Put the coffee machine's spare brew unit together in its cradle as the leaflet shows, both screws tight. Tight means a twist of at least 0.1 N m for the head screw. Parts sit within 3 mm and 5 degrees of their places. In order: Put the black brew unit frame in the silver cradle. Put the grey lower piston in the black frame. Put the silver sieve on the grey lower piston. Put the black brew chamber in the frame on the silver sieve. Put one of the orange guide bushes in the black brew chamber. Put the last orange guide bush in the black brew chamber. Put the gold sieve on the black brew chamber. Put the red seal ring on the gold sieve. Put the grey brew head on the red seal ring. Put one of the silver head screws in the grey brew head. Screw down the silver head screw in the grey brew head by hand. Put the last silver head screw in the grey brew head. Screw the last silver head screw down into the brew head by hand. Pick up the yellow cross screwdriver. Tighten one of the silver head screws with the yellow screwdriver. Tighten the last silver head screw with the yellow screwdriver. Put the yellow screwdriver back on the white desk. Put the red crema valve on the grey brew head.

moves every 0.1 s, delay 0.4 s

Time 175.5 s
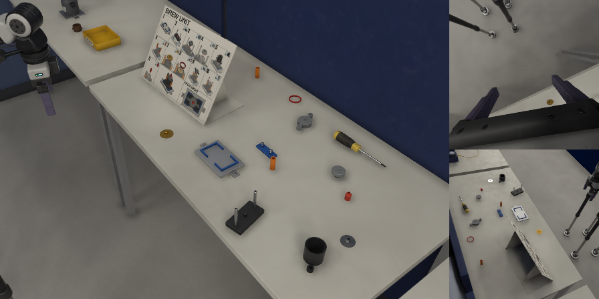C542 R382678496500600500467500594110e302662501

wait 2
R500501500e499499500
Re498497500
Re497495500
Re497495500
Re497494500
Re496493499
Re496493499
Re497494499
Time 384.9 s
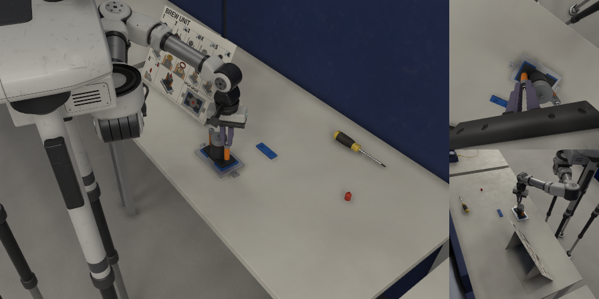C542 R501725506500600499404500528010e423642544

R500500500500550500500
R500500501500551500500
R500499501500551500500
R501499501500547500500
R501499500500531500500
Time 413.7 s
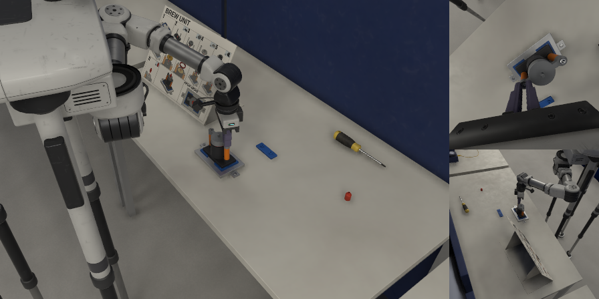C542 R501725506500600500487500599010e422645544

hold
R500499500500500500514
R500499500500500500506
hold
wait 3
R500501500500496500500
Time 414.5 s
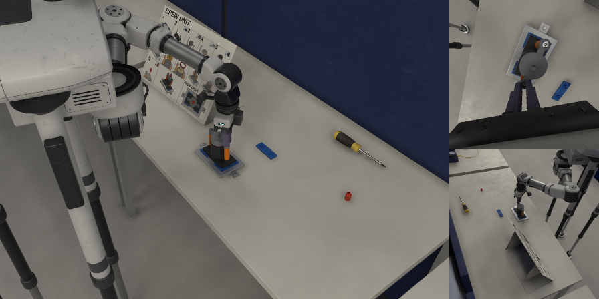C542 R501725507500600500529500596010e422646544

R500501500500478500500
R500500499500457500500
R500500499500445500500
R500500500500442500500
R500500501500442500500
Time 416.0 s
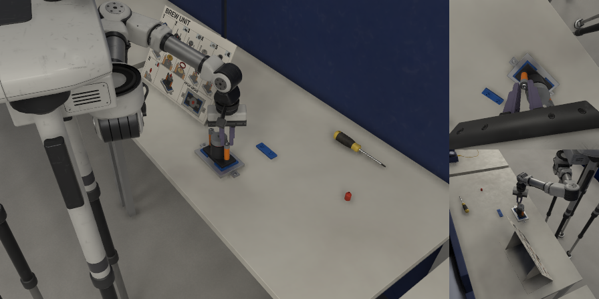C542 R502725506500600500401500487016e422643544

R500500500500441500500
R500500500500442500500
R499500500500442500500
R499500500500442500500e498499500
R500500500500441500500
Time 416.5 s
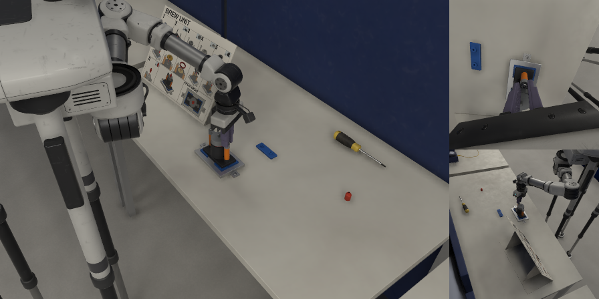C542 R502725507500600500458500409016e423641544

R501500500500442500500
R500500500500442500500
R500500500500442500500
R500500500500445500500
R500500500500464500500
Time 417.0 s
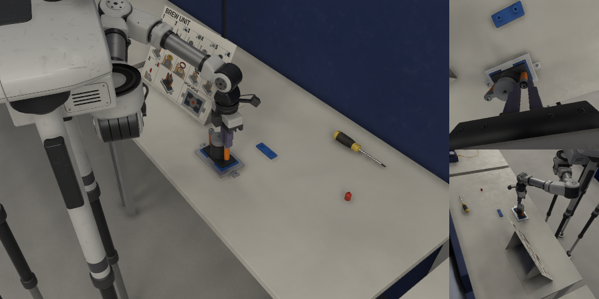C542 R501725507500600500555500416016e423639543

R500500499500485500500
hold
R500500500500500500484
hold
hold
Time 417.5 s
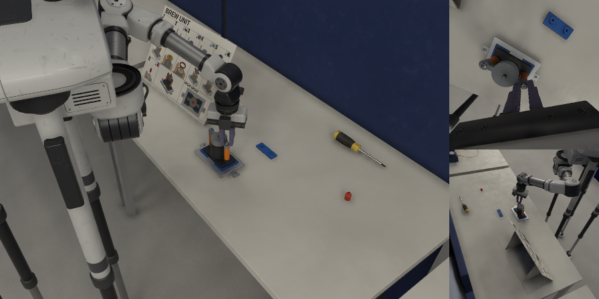C542 R501725507500600500598500482016e424637543

hold
hold
hold
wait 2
R500500500500504500500
R500500500500522500500
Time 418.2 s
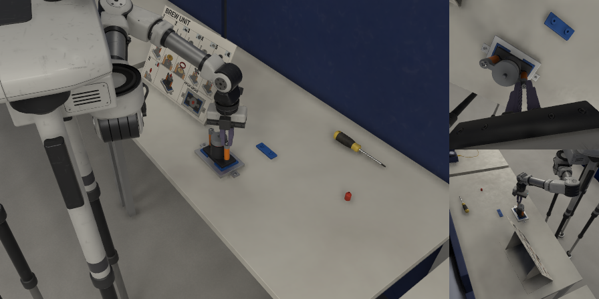C542 R501725507500600500599500483010e424637543

R500500500500543500500
R500499500500555500500
R500499500500558500500
R500499500500558500500
R500499500500559499500e497508501
R500499500500559499500
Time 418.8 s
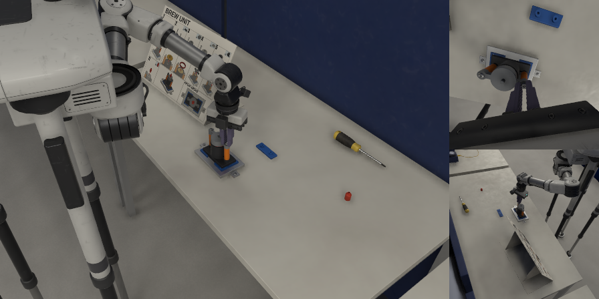C542 R501725507500600500585500447010e424637543

R500499500500558500500
R501499500500558500500
R501499499500558500500
R501499499500559500500
R500499499500559500500
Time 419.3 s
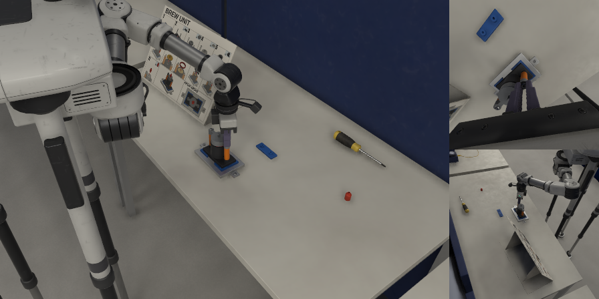C542 R501725507501600500500500400010e423640543

R500499499499558500500
R500499499499558500500
R500499499499558500500
R501499499500559500500e497507502
R501499500500559500500
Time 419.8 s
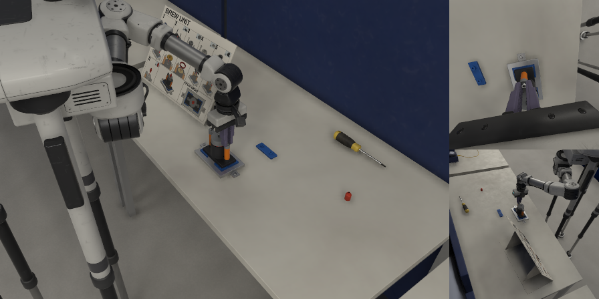C542 R502725507500600500416500446010e423641544

R501499500499559500500
R500499500499558500500
R500499499500558499500
R500499499500559499500
R501499499500559500500
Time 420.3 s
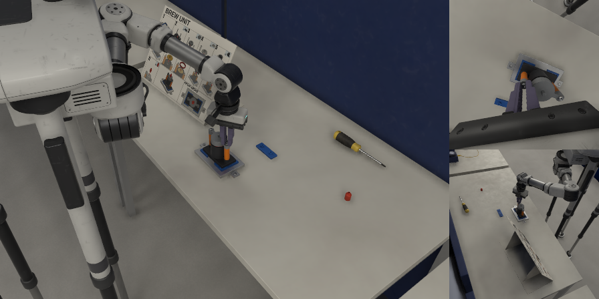C542 R502725507500600500409500543010e423644544

R500500500500559500500
R500500500500555500500
R500499500500536500500
R500499499500516500500
hold
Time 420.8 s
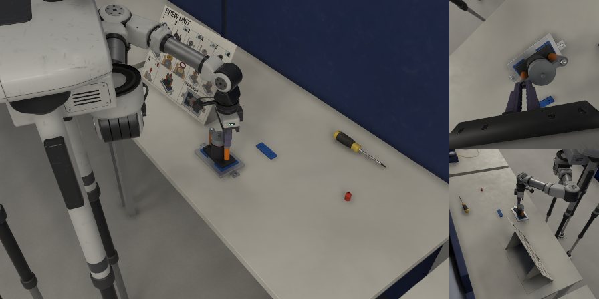C542 R502725506500600500487500599010e422645544

hold
hold
R500500500500499500514
R500500500500499500507
hold
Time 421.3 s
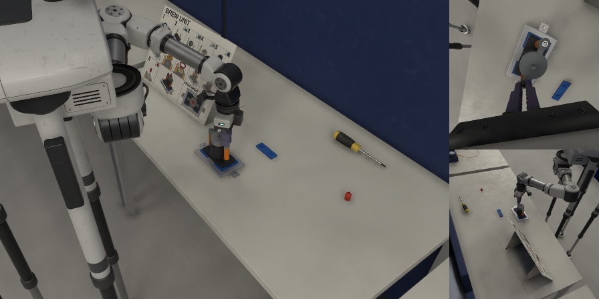C542 R501725506500600500530500596009e422645544

R500500500500500500500
hold
R500500500
hold
hold
R500494500
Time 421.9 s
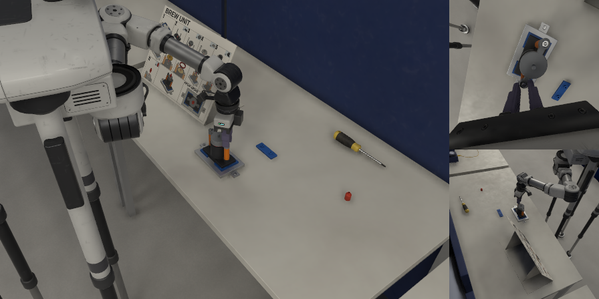C542 R501725506500600500529500596016e422645544

R500489501
R503485502500497501500
R508485503501493503500
R514487504501489504500
R518490505501485505540
R520492507501481507500
R522494507500478509500
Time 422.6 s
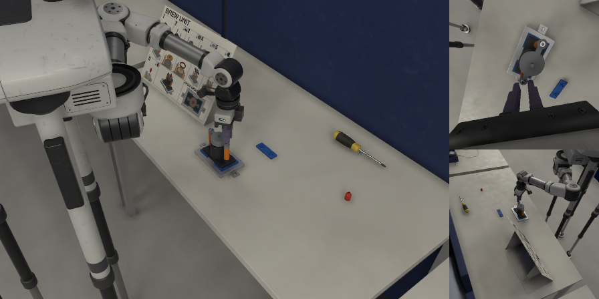C542 R502720507499600500527500596016e422643544

R525495508499475510500
R528495508499472510500
R529496508498471510500
R529497507497472510500
R527498506496476509500
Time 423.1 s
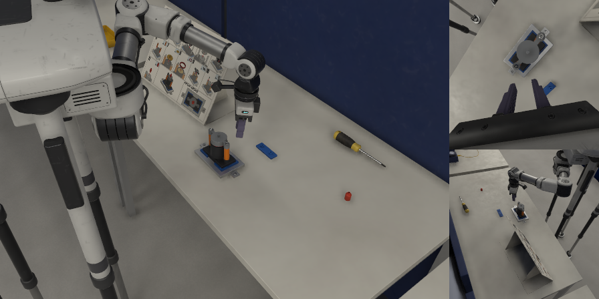C542 R512716510487599499496500600039e436639544

R524498505497481506500
R519499504498487504500
R513500503499491502500
R507500501499496501500
R502500501
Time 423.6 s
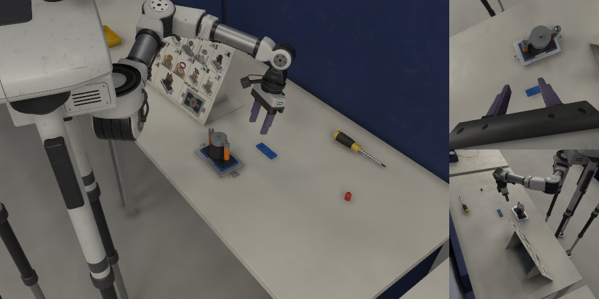C542 R526714513474595485452500588056e454640543

hold
hold
B504501500
B515504500
B526507500
B529509499
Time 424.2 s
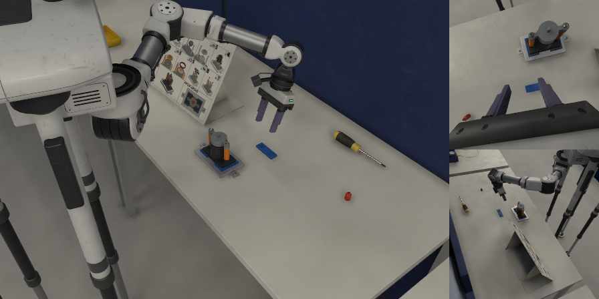C542 R531714514473594481443500582056e459642542

B520506499
hold
hold
hold
hold
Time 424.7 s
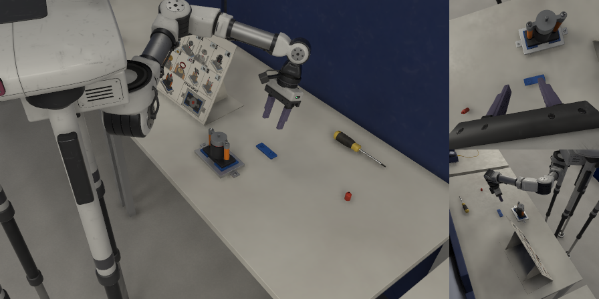C542 R538714519473594481443500582056e466642547

hold
hold
R509502502499495502500
R520506505497488503500
R531509507495479506500
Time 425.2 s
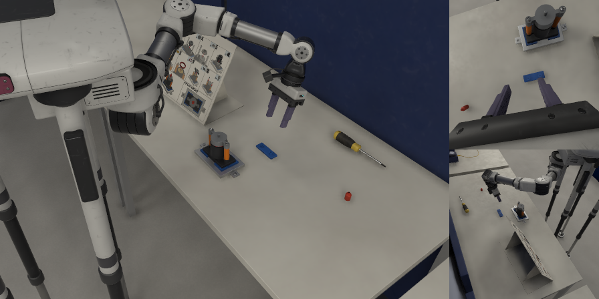C542 R539714520473594481443500582056e468642548

R537509509492473507500
R541509509491468507500
R541509508489466506500
R540509507489466505500
R540509507488466504500
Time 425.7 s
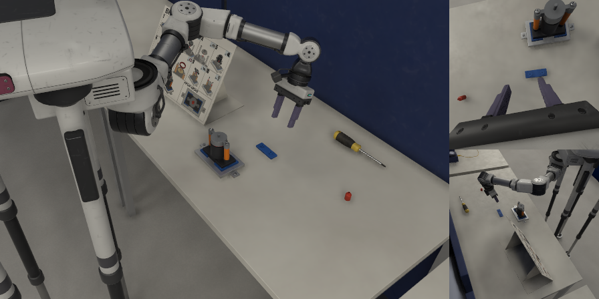C542 R546716521472592473431500573056e474646547

R541509507488465502500
R541509508487465500500
R541509509487465499500e502522499
R543510510487465497500e499522500
R544511511488466496500e497520500
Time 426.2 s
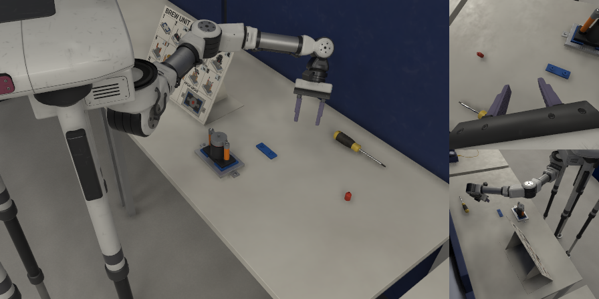C542 R566720525486582444403500524056e486658543

R544513511489467495500e495523500
R541516511491472495500e498523497
R536517510493477495500
R526516508496484496500
R516515506498489497500
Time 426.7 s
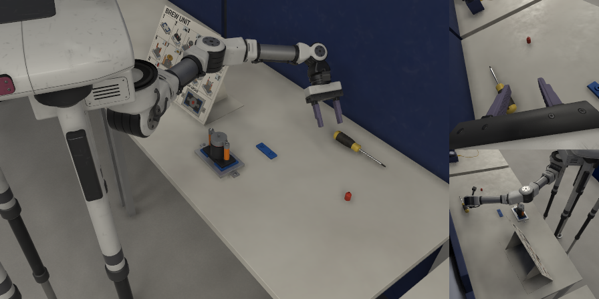C542 R587725530525567430406500466056e488670542

R507512503
R503508501
R501505499500500499500
R501504499
hold
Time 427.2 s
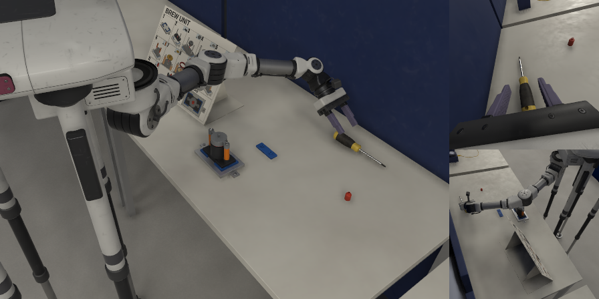C542 R602733534552558437423499436056e489679540

hold
hold
R500509500
R500518499
R500522498
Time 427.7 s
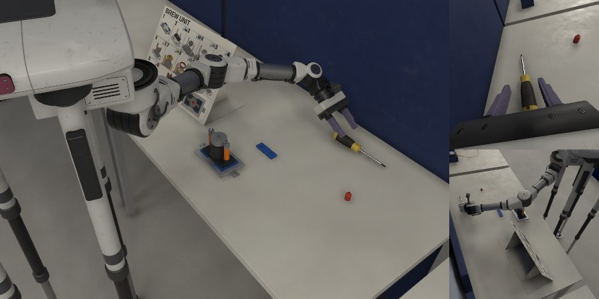C542 R603736534554557438424500435056e489681539

R501518499500499500500
R501513500
R500509500
R500506500
R500504500
hold
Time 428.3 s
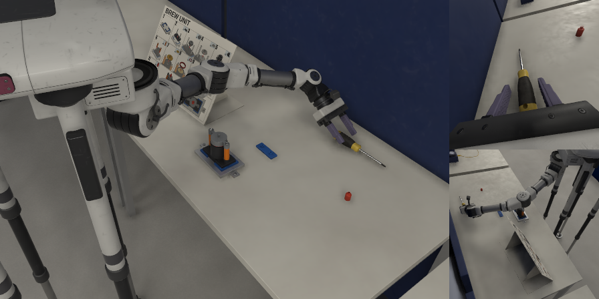C542 R603743534554557438425500434056e491685537

hold
R500500500500500500460
R500500500500500500460
R500500500500500500460
R500500500500500500460
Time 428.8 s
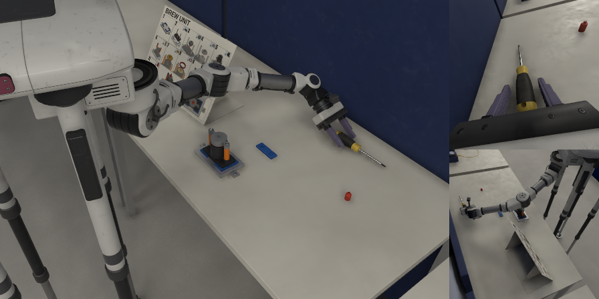C542 R604746534554557438425500434056e491687536

R500500500500500500466
hold
hold
hold
hold
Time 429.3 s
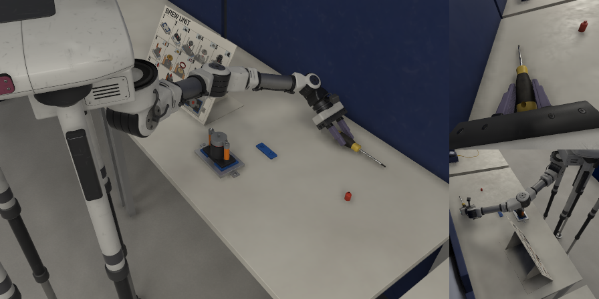C542 R604746534554557438425500434033e491687536

hold
R500494500
R500487501
R500483501
R499482500500499500500
R498479499501497501500
R495474501502494502500
R489467500504489504500
R482462499506484507500e461444523
R473462497507477511500
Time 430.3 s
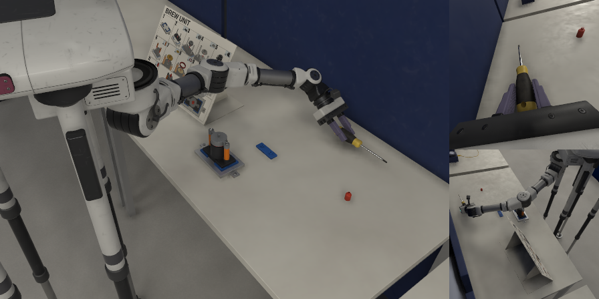C542 R603741533554557439425500434033e490684538

R467465495508472513500e467411508
R464472494507470515500e478409494
R465476493505469516500e492411480
R466479494503468517500e503418470
R465482493502467518500e505434468
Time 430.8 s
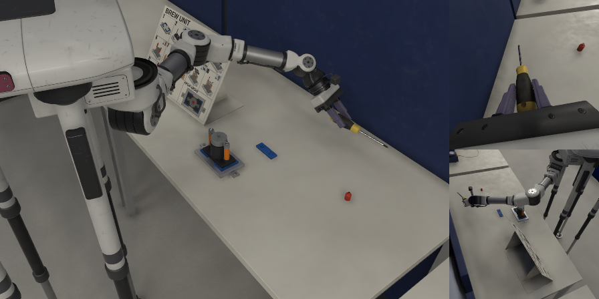C542 R597725534561567458443500418033e475661548

R465482494500467519500e501458477
R465481494498467519500e495481490
R464481493496466518500e492496500
R463482490494466518500e492504505
R462482488492467517500e492510509
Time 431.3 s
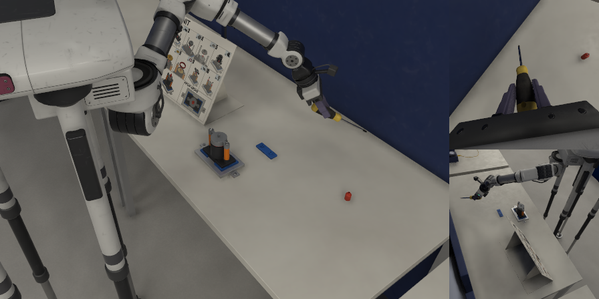C542 R579713531552586496493500400033e470619539

R461482486490467516500e489516512
R461481486488468515500e485522516
R462480486487470513500e482528518
R465481487488474510500e480528517
R468483488490479508500e480528515
